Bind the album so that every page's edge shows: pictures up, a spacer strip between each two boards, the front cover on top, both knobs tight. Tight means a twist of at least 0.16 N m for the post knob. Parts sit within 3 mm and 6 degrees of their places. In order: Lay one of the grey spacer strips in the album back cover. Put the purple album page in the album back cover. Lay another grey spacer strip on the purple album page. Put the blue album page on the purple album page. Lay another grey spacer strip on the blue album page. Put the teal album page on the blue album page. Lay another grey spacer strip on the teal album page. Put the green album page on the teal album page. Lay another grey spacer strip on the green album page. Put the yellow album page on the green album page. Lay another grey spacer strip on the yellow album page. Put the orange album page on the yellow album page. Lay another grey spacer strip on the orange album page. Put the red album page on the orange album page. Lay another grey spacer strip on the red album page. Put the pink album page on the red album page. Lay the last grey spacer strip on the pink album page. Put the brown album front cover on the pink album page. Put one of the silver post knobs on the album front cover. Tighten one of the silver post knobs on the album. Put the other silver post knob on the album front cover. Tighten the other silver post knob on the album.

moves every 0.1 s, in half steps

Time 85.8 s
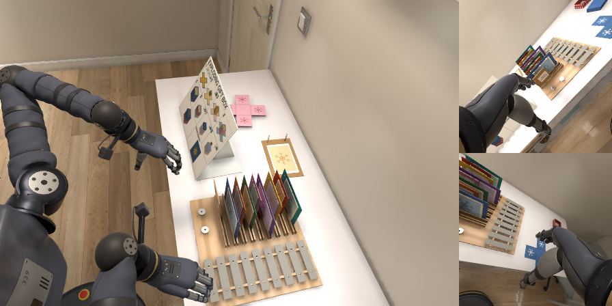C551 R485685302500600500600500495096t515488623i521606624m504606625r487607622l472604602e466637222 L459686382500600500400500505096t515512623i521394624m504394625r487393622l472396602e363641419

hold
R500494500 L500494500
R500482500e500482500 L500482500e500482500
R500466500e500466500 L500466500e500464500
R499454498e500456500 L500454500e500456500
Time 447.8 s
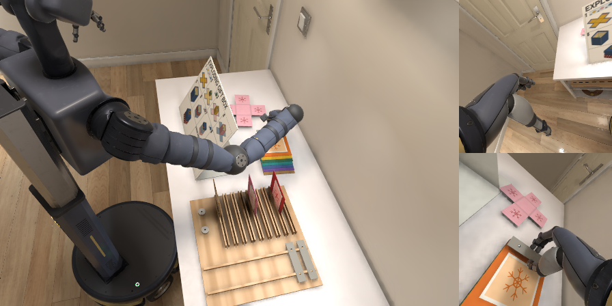C551 R563735472499600500483500599022t515528624i524566625m507565625r489543556l478541551e516686393 L377663523500600500433500426096t515512623i521394624m504394625r487393622l472396602e287619472

R499504498
R499506498
R500504500
R500504500
R500502500
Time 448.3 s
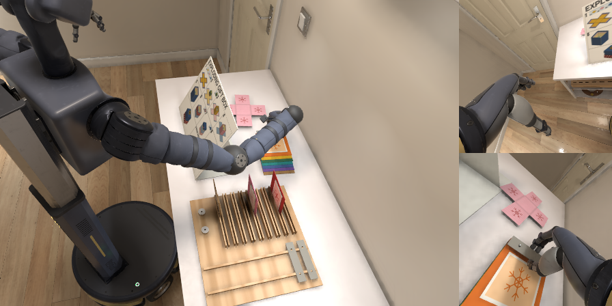C551 R563737472499600500483500599022t515528624i524566625m507565625r489543556l478541551e516687393 L377663523500600500433500426096t515512623i521394624m504394625r487393622l472396602e287619472

R500502500
hold
Rt499507498i499496499l500501500
hold
hold
hold
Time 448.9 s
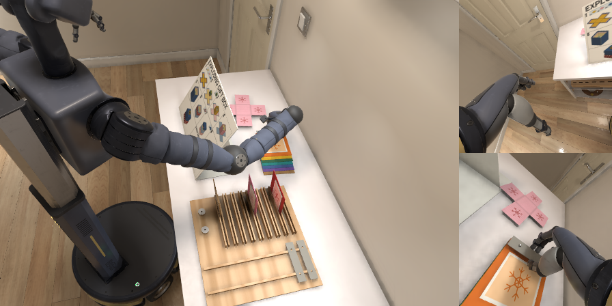C551 R563737472499600500483500599022t514528624i523566625m507565625r489543556l478542551e516687393 L377663523500600500433500426096t515512623i521394624m504394625r487393622l472396602e287619472

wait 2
Rt500507499i500497499
Rt500503500i500499500m500498500
Rt500499500i500501500m500501500
Rt500498500i500502500m500502500
Rt500497500i500503500m500503500
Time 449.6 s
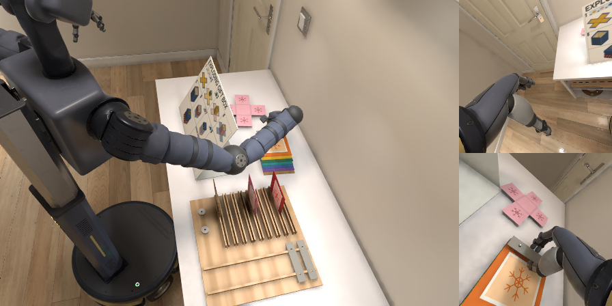C551 R563737472499600500483500599026t514526624i523567625m507566626r489543556l478542551e516687393 L377663523500600500433500426096t515512623i521394624m504394625r487393622l472396602e287619472

Rt500497500i500504500m500504500
Ri500502500m500504500r500499502l500499501
Ri500501500r501496504l501497503
Rt501499500r500499505l500499504
Ri500501500r500499503l501499503
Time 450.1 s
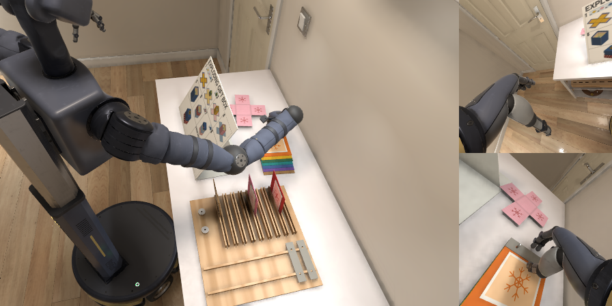C551 R563737472499600500483500599032t515523624i524570625m507571626r490541560l478540554e516687393 L377663523500600500433500426096t515512623i521394624m504394625r487393622l472396602e287619472

Rr500501505l501499505
R500496500l501499504
R498490499l501500504
R499480498r500500502e508490491
R499472498l500500501
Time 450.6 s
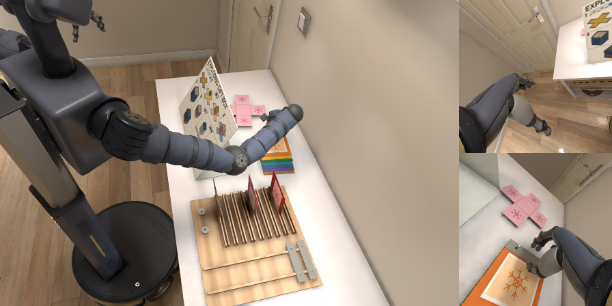C551 R563734472499600500483500599033t515523624i524571625m507571626r490541565l479539559e516686392 L377663523500600500433500426096t515512623i521394624m504394625r487393622l472396602e287619472

R502466499r500499501
R500466500r500499501
R501470502
R501480502
R502492499
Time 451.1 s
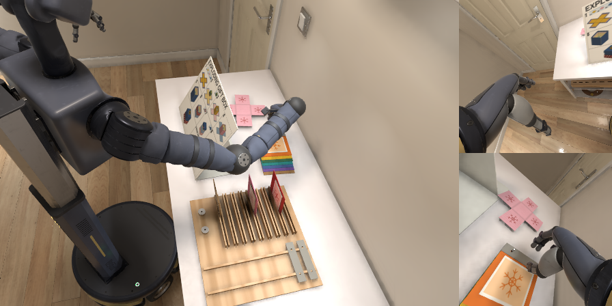C551 R563727472499600500483500599033t515523624i524571625m507571626r490540566l479539560e518684391 L377663523500600500433500426096t515512623i521394624m504394625r487393622l472396602e287619472

hold
hold
hold
R500498494501502502500t500505500i500496500m500494500
R504494486501504504500
R509488474504506507500t500505500i500495500m500494500
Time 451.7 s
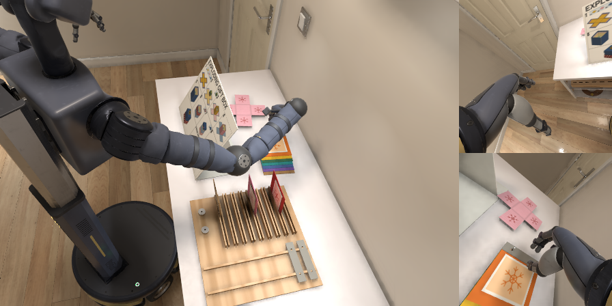C551 R563726470497600500485499599024t515527624i524567625m507566626r490540566l479539560e518684390 L377663523500600500433500426096t515512623i521394624m504394625r487393622l472396602e287619472

R512482463510510512500t500504500i500495500m500496500
R516478449513512515500t500503500i500495500
R521474437514514519500t500503499i500499500m500497499
R525470428514518521500t500501500i500499500m500499500
R525468422515520523500
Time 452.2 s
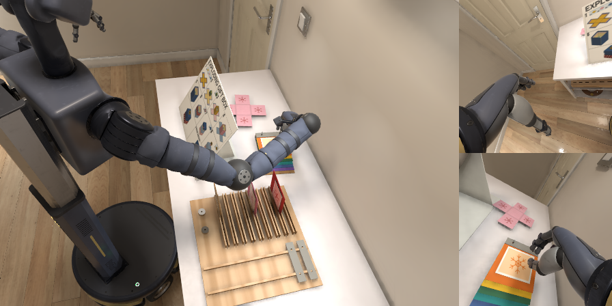C551 R568719455483598514500486599017t515531624i524563625m507562625r490540566l479539560e519685378 L377663523500600500433500426096t515512623i521394624m504394625r487393622l472396602e287619472

R524468420516518525500i500499500
R523468422516518525500
R523470424518518524500
R522472425517518522500
R518474426515520523500
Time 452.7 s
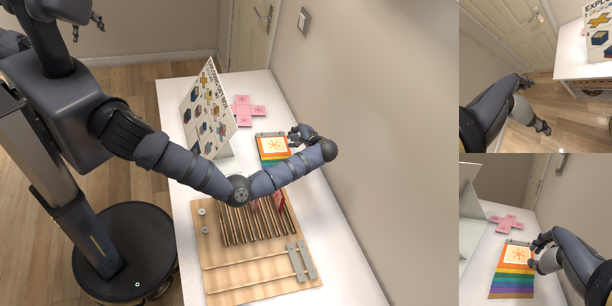C551 R573710435467588533521473594017t515531624i524563625m507562626r490540566l479539560e518684363 L377663523500600500433500426096t515512623i521394624m504394625r487393622l472396602e287619472

R512478428516520525500
R506482429516518525500
R502486430518518524500
R499488434517518522500e478504446
R499490434515518523500
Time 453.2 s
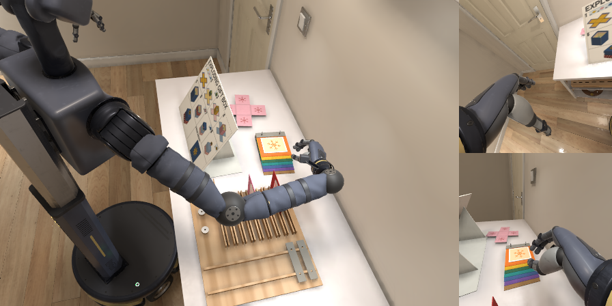C551 R574705417457573553544466583017t515531624i524562625m507562626r490540566l479539560e513686350 L377663523500600500433500426096t515512623i521394624m504394625r487393622l472396602e287619472

R500488435515518523500
R500488437518520524500
R500488437518520524500
R500488435515518523500
R500488435515518523500
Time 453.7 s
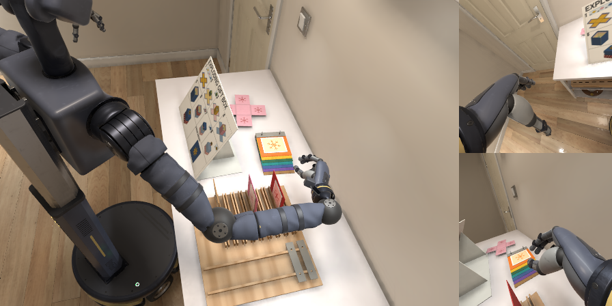C551 R574701401455554571565466568017t515531624i524562625m507562626r490540566l479539560e505688339 L377663523500600500433500426096t515512623i521394624m504394625r487393622l472396602e287619472

R497488434518518524500
R497488434518518524500
R499488434515518523500
R496492437515518523500
R493498440518518524500
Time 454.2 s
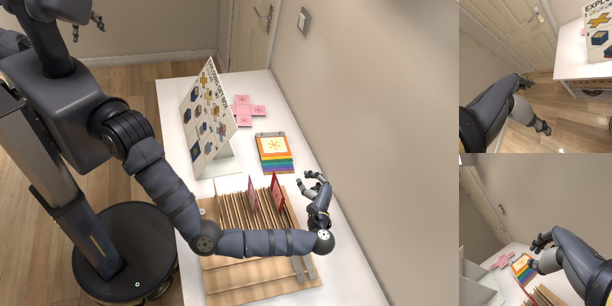C551 R574698384459533585582472550017t515531624i524562625m507562626r490540566l479539560e497691331 L377663523500600500433500426096t515512623i521394624m504394625r487393622l472396602e287619472

R486508446518518524500
R481520449517518522500e452522479
R475534451517518522500
R474542454517518522500
R471548459515518523500
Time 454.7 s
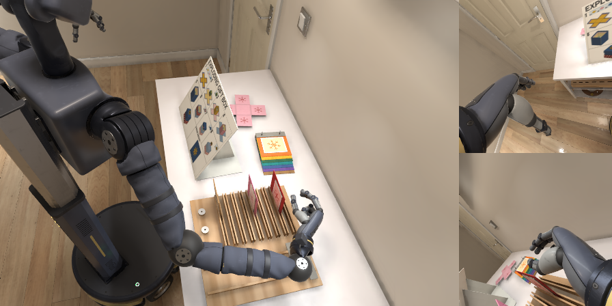C551 R568704370470511595594485531017t515531624i524562625m507562626r490540566l479539560e484698326 L377663523500600500433500426096t515512623i521394624m504394625r487393622l472396602e287619472

R471552465515516523500
R475558480511512517500
R481564499507508510500
R488560514504504505500
R491550519502502501500
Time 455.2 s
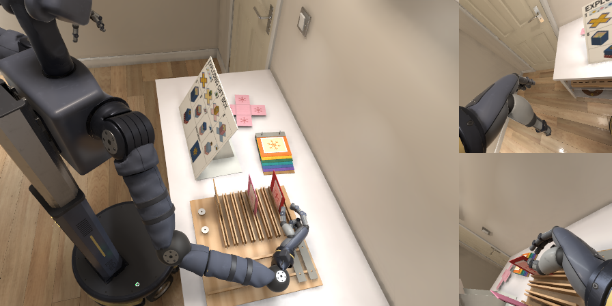C551 R563719369478500598597493522017t515531624i524562625m507562626r490540566l479539560e475705329 L377663523500600500433500426096t515512623i521394624m504394625r487393622l472396602e287619472

R494534514
R497522509
hold
hold
R500500500
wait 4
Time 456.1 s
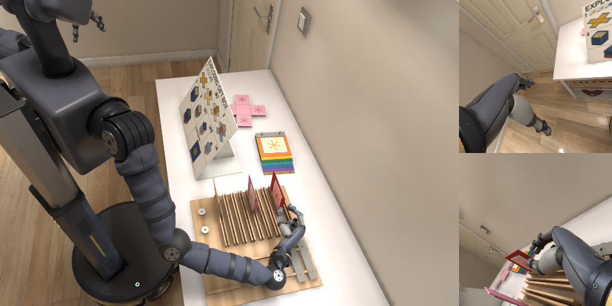C551 R563723370478500598597493522017t515531624i524562625m507562626r490540566l479539560e475707332 L377663523500600500433500426096t515512623i521394624m504394625r487393622l472396602e287619472

R497500505
R495500512
R496500520e489504497
R495500526
R495500531
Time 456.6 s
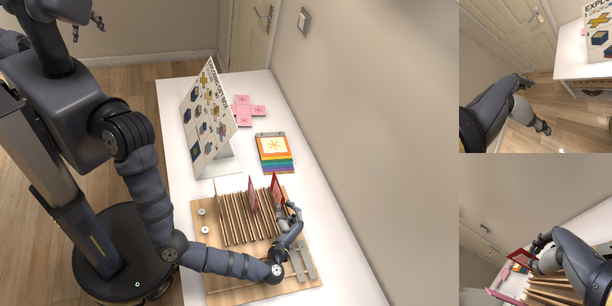C551 R562723375478500598597493522017t515531624i524562625m507562626r490540566l479539560e473708332 L377663523500600500433500426096t515512623i521394624m504394625r487393622l472396602e287619472

R493500531
R493502525
R495500518
R497500509
hold
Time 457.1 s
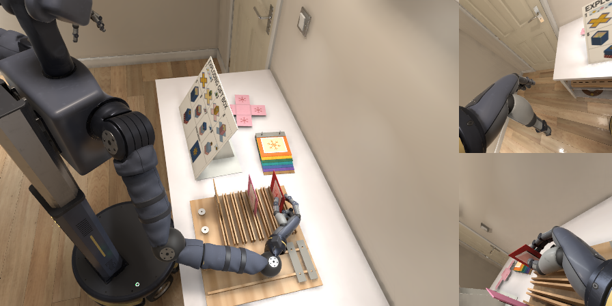C551 R560724380478500598597493522017t515531624i524562625m507562626r490540566l479539560e471710333 L377663523500600500433500426096t515512623i521394624m504394625r487393622l472396602e287619472

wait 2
Rt500505500i500495500m500494500
hold
Rt500505500i500495500m500494500
Rt500505500i500495500m500494500
Rt500505500i500495500m500494500
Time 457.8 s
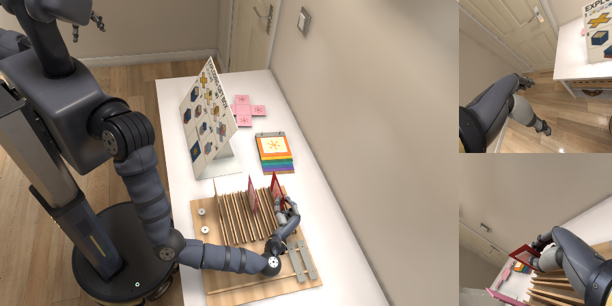C551 R560724380478500598597493522004t515537625i524557626m507555626r490540566l479539560e471710333 L377663523500600500433500426096t515512623i521394624m504394625r487393622l472396602e287619472

Rt500505500i500494500
Rt500505498i500498499m499496498
Rt501513494i499495497m499493495r500500498l500500498
Rt502521490i498492495m498489493r500500497l501500497
Rt502523490i497491496m499488493
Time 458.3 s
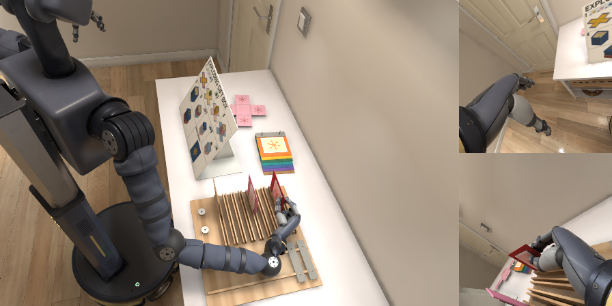C551 R560724380478500598597493522000t515539624i524553625m506553625r490540564l479539558e471710333 L377663523500600500433500426096t515512623i521394624m504394625r487393622l472396602e287619472

Rt502522491r500500497l501501497
Rr500500497
Rm497489494l500500498
R500496500r500500497l500500498
R500492500
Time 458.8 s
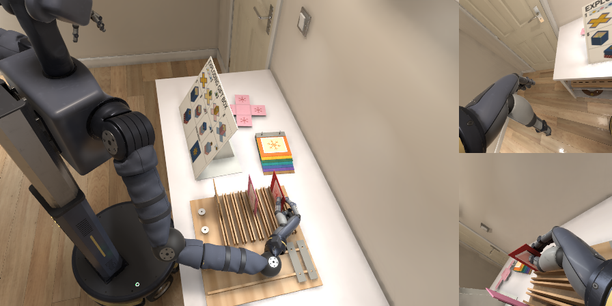C551 R560723380478500598597493522000t515539624i523553625m507553625r490540560l479540554e471710333 L377663523500600500433500426096t515512623i521394624m504394625r487393622l472396602e287619472

R500486500r500501497l500501498
R500478500
R500472500
R499472498r500501498l500501499
R502472499
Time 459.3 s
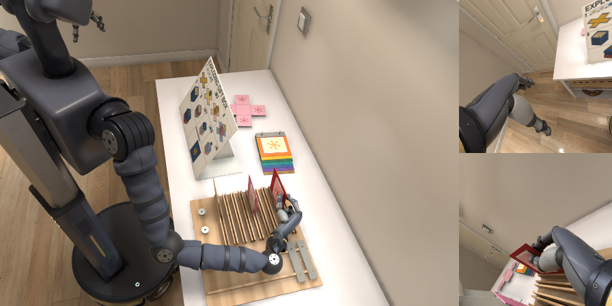C551 R560718380478500598597493522000t515539624i522553625m506552625r490541557l479541552e469709331 L377663523500600500433500426096t515512623i521394624m504394625r487393622l472396602e287619472

R506470500
R507476502t502521491i499491496r499502499l500501499
R505484503
R502492501
hold
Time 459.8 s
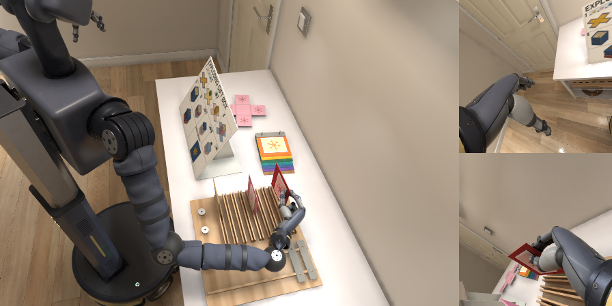C551 R562713380478500598597493522000t515539624i523553625m506552625r490543556l478542551e470708330 L377663523500600500433500426096t515512623i521394624m504394625r487393622l472396602e287619472

R500498500
hold
hold
R504500505499502502500
R508500514498502507500
R516500526497502511500e511490495
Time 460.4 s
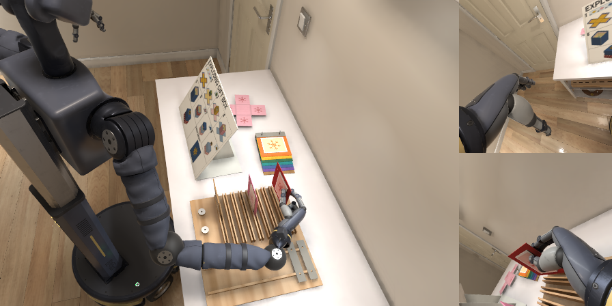C551 R562712382479500598598496521000t515539624i523553625m506552625r490543556l478542551e470708330 L377663523500600500433500426096t515512623i521394624m504394625r487393622l472396602e287619472

R524500539496504514500
R532500551494504521500
R537498562491506526500
R540496572491506526500
R541496575491508526500
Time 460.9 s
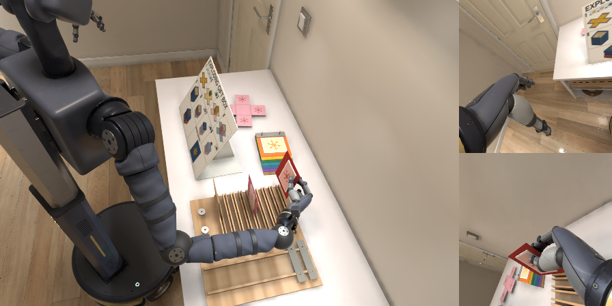C551 R571712396482503598597515517000t515539624i523553625m506552625r490543556l478542551e478704329 L377663523500600500433500426096t515512623i521394624m504394625r487393622l472396602e287619472

R539496576490508528500e556460492
R537498575490508528500
R534500571490508528500
R530500566490508528500
R521500556489506526500
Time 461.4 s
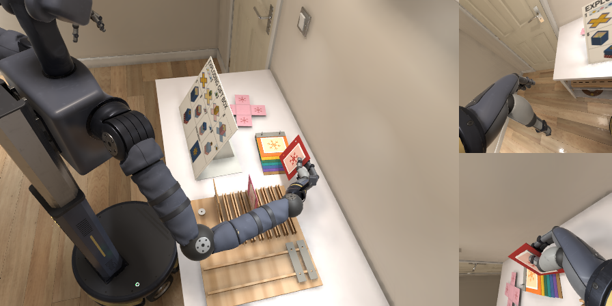C551 R581712416487507599591541509000t515539624i523553625m506552625r490543556l478542551e494693329 L377663523500600500433500426096t515512623i521394624m504394625r487393622l472396602e287619472

R511502545490506524500
R503504532492506523500
R498504528492506523500
R495504525490506522500e537442497
R493506525492506521500
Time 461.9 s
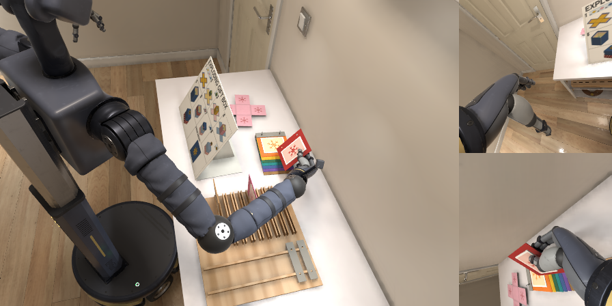C551 R582714425490513599580560500000t515539624i523553625m506552625r490543556l478542551e504679329 L377663523500600500433500426096t515512623i521394624m504394625r487393622l472396602e287619472

R492506523492506523500
R490506524492504523500
R490506522492504523500
R490508522492506521500
R492508521492506521500
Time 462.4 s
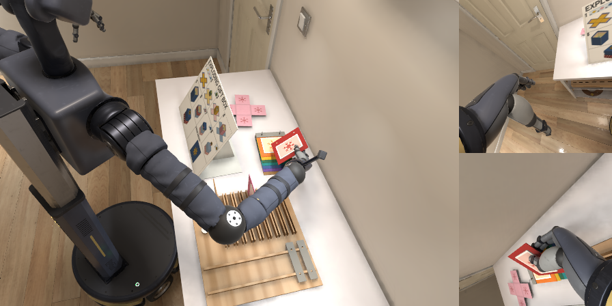C551 R580716431492517598566575492000t515539624i523553625m506552625r490543556l478542551e510672331 L377663523500600500433500426096t515512623i521394624m504394625r487393622l472396602e287619472

R492508523492504523500
R491508526492504523500
R489508526492506521500
R490506524492506521500
R492506523492504523500
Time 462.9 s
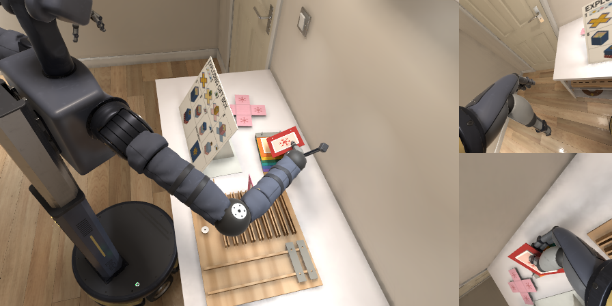C551 R577718438493523597549586483000t515539624i524553625m506552625r490543556l478542551e513673337 L377663523500600500433500426096t515512623i521394624m504394625r487393622l472396602e287619472

R492506523492504523500
R490508524492504521500
R490506524492506521500
R492506521492506523500
R492508523492504523500
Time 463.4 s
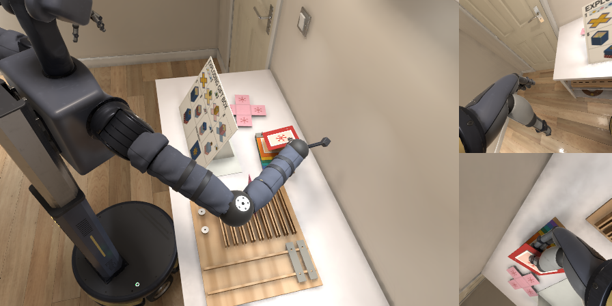C551 R575720444492528596529592475000t515539624i524553625m506552625r490543556l478542551e516676345 L377663523500600500433500426096t515512623i521394624m504394625r487393622l472396602e287619472

R491508526492504521500
R491508526492506521500
R492506523494506521500
R494506521494504521500
R494506516495504518500
